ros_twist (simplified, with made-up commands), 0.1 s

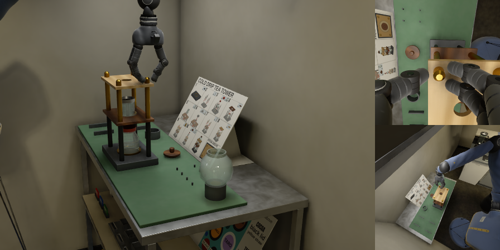R 718 -127 345, -3 0 -100, -99 -15 3, 26, tips 0 -25 177, 15 24 178, -15 24 178. Base. Camera 482 -1605 643, 24 92 -31, 97 -25 1

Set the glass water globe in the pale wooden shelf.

twist: {linear: {x: 0.000, y: 0.000, z: 0.000}, angular: {x: 0.00, y: 0.00, z: 0.00}}
gripper: {position: 0.030}
thumb: {thumb_x: 0.000, thumb_y: 0.000, thumb_z: 0.000}
index: {index_x: 0.000, index_y: 0.000, index_z: 0.000}
middle: {middle_x: 0.000, middle_y: 0.000, middle_z: 0.000}
cmd_vel: {linear: {x: 0.000, y: 0.000}, angular: {z: 0.00}}
